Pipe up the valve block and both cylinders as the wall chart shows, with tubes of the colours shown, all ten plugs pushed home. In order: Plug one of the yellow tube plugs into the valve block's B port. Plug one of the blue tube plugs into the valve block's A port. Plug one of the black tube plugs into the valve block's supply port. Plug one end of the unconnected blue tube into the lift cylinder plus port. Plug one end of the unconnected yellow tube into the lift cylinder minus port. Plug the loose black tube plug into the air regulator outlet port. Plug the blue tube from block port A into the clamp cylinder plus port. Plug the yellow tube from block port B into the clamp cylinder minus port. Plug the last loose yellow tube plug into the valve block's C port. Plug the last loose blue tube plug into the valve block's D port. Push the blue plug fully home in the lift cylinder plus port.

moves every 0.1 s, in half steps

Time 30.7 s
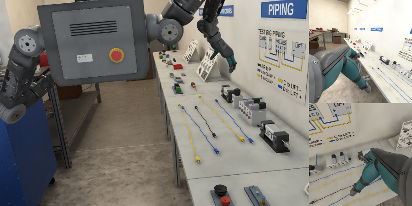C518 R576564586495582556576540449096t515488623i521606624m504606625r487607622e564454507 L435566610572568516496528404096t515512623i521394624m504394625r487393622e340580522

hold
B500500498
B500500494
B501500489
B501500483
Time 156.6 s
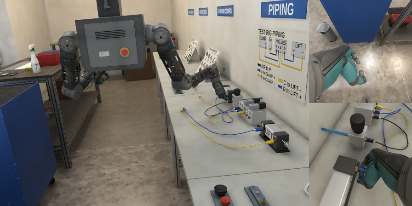C518 R612652719540581542500546411001t514535605i518559608m506545562r490544555e533601655 L397613752528580553584453526013t517473606i517433608m506456574r490459566e364602664

R520488503
R512490501
R504494501
R498496499
R496498499
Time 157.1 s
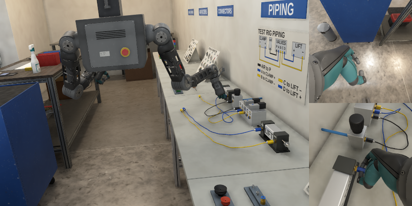C518 R612652719541580543501547411002t515535606i518558608m506545562r490544555e531602655 L398613752529580553584453526013t517473606i517433608m506456574r490459566e364602665

R494500498
hold
R494500498
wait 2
R496500499
R497498498t502513493i503485492
Rt501505498i501495498
Rt500499500i500501500
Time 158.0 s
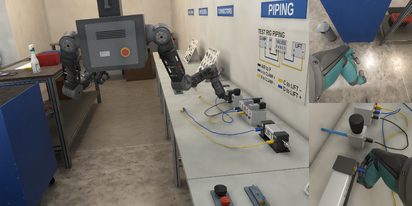C518 R611652718541581543501547411002t516534606i518559609m506545562r490544555e531602654 L398613752529580553584453526013t517473606i517433608m506456574r490459566e364602665

Rt500496501i499503499
Rt500495501i499504499
Rt501492500i499508498m500499505r500498504
Rt501495500i499506499m500499506r500499505
Rt501499499m500501507r500497507
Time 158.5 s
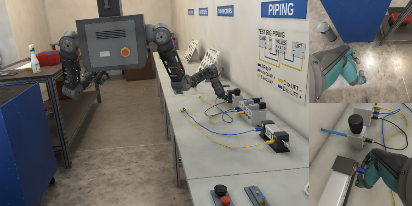C518 R611652718541581543501546411014t516526607i517567608m506544566r490542558e531602654 L398613752529580553584453526013t517473606i517433608m506456574r490459566e364602664

Ri500500501m500500506r500498507
Ri500499500m500500505r500499505
Rm500499504r500500503
hold
hold
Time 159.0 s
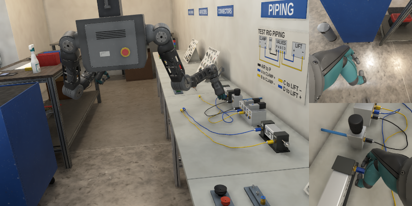C518 R611652718541581543501546411013t517527606i517567608m506544574r490541565e531602654 L398613752529580553584453526013t517473606i517433608m506456574r490459566e364602665

R490482493
R478466486500498500500r500500501e491510476
R473460487498488496500
R472462494495476494500
R469468504492468491500
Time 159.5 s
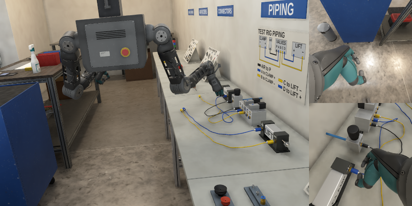C518 R606644716539580545510545411012t517528606i517567608m506544574r490540566e528604648 L398613752529580553584453526013t517473606i517433608m506456574r490459566e364602665

R469474511492464491500
R469478517492464491500
R471482521492464491500
R472486527492464491500
R472488527492464491500e514498478
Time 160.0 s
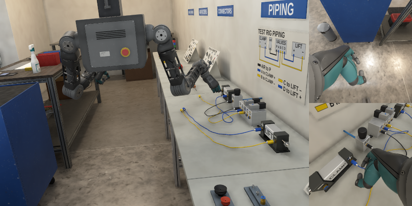C518 R596638722529581550545535418012t517528606i517567608m506544574r490540566e528605641 L398613752529580553584453526013t517473606i517433608m506456574r490459566e364602665

R471488528492464491500e517496478
R473490529492462491500
R473494532492462491500
R474496531492464491500
R473498532492464491500
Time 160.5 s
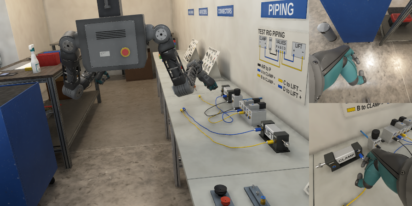C518 R588636730519584552573523436012t517528606i517567608m506544574r490541566e532604636 L398613752529580553584453526013t517473606i517433608m506456574r490459566e364602665

R473502532492464491500
R473506532492464491500
R473510532492464491500e522492491
R474514531493464492500
R475518526493464492500
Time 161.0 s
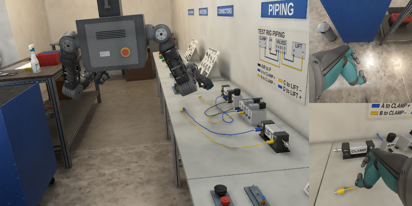C518 R581639738509586550592512463012t517528606i517567608m506544574r490540566e537603635 L398613752529580553584453526013t517473606i517433608m506456574r490459566e364602665

R476522525492464491500
R478524526492462491500
R482526527492462491500
R484530521492464491500
R484536518493468492500e521490496
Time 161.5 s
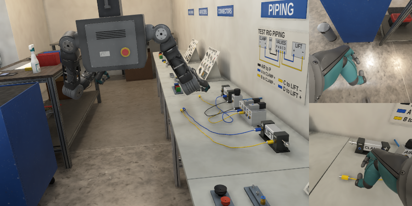C518 R575646745500590544600502495012t517528606i517567608m506544574r490540566e541601634 L398613752529580553584453526013t517473606i517433608m506456574r490459566e364602665

R483540515495474494500e517492501
R489534514498484496500
R492528511
R494518505
hold
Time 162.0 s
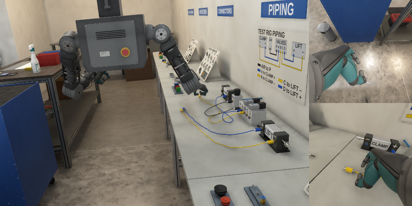C518 R573654747498591542600500505012t517528606i517567608m506544574r490540566e542600635 L398613752529580553584453526013t517473606i517433608m506456574r490459566e364602665

hold
hold
R503506522499496502500
R506516542499494502500
R506524552500494500500
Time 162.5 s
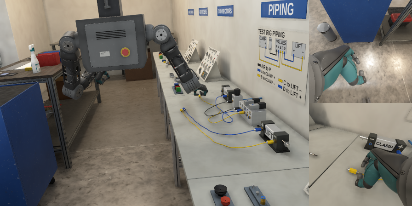C518 R573655751497591542600500507012t517528606i517567608m506544574r490540566e542600639 L398613752529580553584453526013t517473606i517433608m506456574r490459566e364602665

R502532544500494500500
R499532527
R502526511
R500514503
hold
Rt501504501i501495501
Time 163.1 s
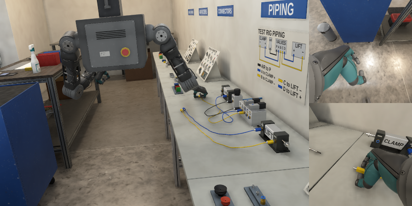C518 R574662758495591542600500510012t517528606i517566607m506544574r490540566e540600646 L398613752529580553584453526013t517473606i517433608m506456574r490459566e364602665

hold
hold
Rt500503500i500495500
Ri500495500
Rt500498499i500499499
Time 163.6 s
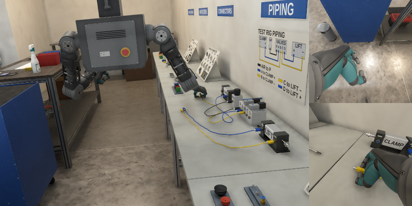C518 R574662758496591542600500510006t518531607i518561608m506544574r490540566e540600647 L398613752529580553584453526013t517473606i517433608m506456574r490459566e364602665

Rt500505497i501494496m500500499r500500498
Rt501512493i502488492m500500497r500500497
Rt501517492i503484491m500500497
Ri503486492m500500497r500500497
Rt502517491i503485493m500500497r500500497
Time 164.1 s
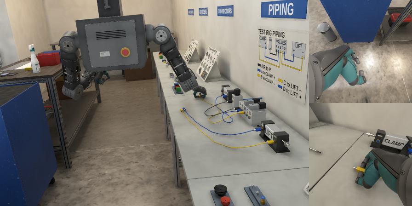C518 R573662758495591542600501510003t518533605i519558606m507544570r490541563e540600647 L398613752529580553584453526013t517473606i517433608m506456574r490459566e364602665

R501500498m500500497
R501488498t502517491m500500497r500500497
R503474500500502500500m500500497
R503468500505512504500t501513493i502488494m500500497r500501497
R503468500507524508500t501508496i502492497m500500497r500501497e493502502
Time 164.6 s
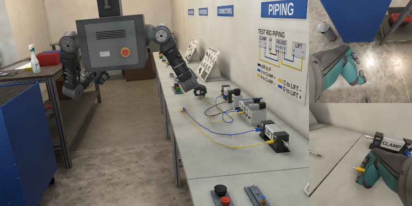C518 R574658758496590543600501506002t518534606i518558607m507544566r490541559e540600646 L398613752529580553584453526013t517473606i517433608m506456574r490459566e364602665

R501470498509530512500t500507496i501493497m500500497
R503470500509534512500m500501498r500501498
R504474498509534512500t501507496
R504476498510534510500
R508476496512534511500
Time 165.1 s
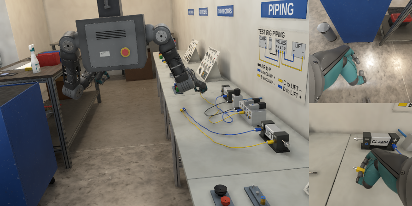C518 R575650758501586551596513477003t518533606i518559607m507545563r490542556e535602649 L398613752529580553584453526013t517473606i517433608m506456574r490459566e364602665

R511476498510534513500
R512478497509534512500
R515480497509534512500
R516484495509534512500
R522488494509534512500e493496522
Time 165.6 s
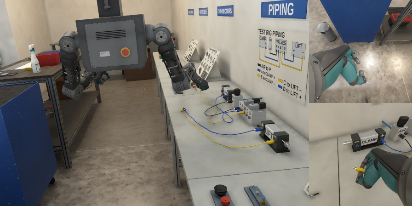C518 R579644757509581557582526450003t518533606i518559607m507545563r490542556e530602654 L398613752529580553584453526013t517473606i517433608m506456574r490459566e364602665

R523494493510534510500e495496519
R524500491510534510500
R523502493510534513500
R523504493509534512500
R524506495509534512500
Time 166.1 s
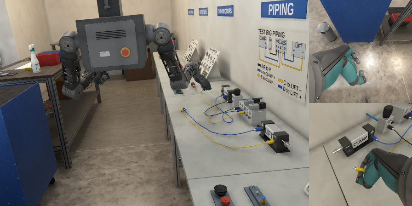C518 R585644755518578560562539432003t518533606i518559607m507545563r490542556e528601660 L398613752529580553584453526013t517473606i517433608m506456574r490459566e364602665

R524508495509536512500
R524508495509536512500
R524510495510534510500
R522512494512534511500
R521514496510534513500
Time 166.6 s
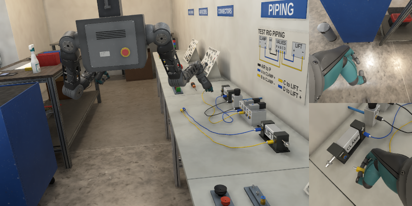C518 R592646754530574560530552420003t518533606i518559607m507545563r490542556e526598667 L398613752529580553584453526013t517473606i517433608m506456574r490459566e364602665

R521514499509534512500
R524514498509532512500
R528518499508526509500
R533522500505518506500
R533520500
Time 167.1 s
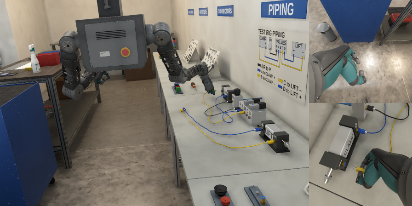C518 R600651753538573556503560420003t518533606i518559607m507545563r490542556e529594674 L398613752529580553584453526013t517473606i517433608m506456574r490459566e364602665

R527514501t501508495r500501500
R516508499500500500500t501507496i501493497
hold
hold
hold
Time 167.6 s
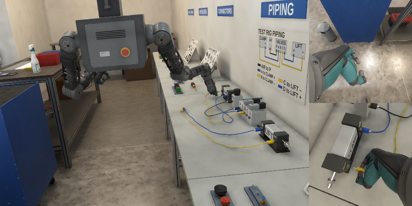C518 R603653753538573556502560420003t518533606i518559608m507545563r490543556e531592676 L398613752529580553584453526013t517473606i517433608m506456574r490459566e364602665

R507492500500502497500
R514488501501502496500
R513490503501500496500
R510494500
R504498501
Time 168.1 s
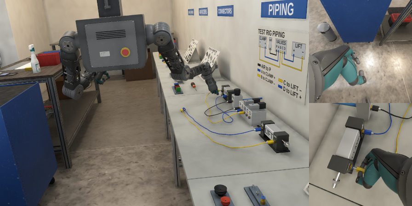C518 R606651754541572556504560420003t518533606i518559608m507545563r490543556e532591676 L398613752529580553584453526013t517473606i517433608m506456574r490459566e364602665

R504500501
R502502501
R503504500
R503506500
R503506500
